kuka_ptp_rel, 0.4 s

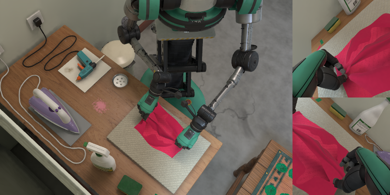R joints -10 12 -19 123 -26 -87 60, 374 -206 36, 0 -1 -100, 76 -65 1, 21, tips 15 22 124, 15 72 125, 6 43 74, -10 40 66, -22 39 59. L joints 42 9 -53 73 36 -55 -4, 524 -71 29, 0 -1 -100, -66 75 -1, 0, tips 17 -40 123, 18 -54 124, 7 -45 63, -10 -43 56, -22 -42 51. Torso joints 295. Camera 880 -322 1260, -44 8 -90, 9 99 5

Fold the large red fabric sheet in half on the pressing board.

R: PTP_REL {A1 0.00, A2 -0.15, A3 -0.16, A4 1.01, A5 -0.19, A6 -0.97, A7 -0.43}
R: GRIP(5.6)
R: SET_thumb({thumb_x 0.6, thumb_y 6.8, thumb_z -1.6})
R: SET_index({index_x 0.7, index_y -4.3, index_z -0.5})
R: SET_middle({middle_x 0.0, middle_y -0.1, middle_z -1.9})
R: SET_ring({ring_x 0.0, ring_y 0.1, ring_z -1.8})
R: SET_little({little_x 0.3, little_y -0.1, little_z -1.6})
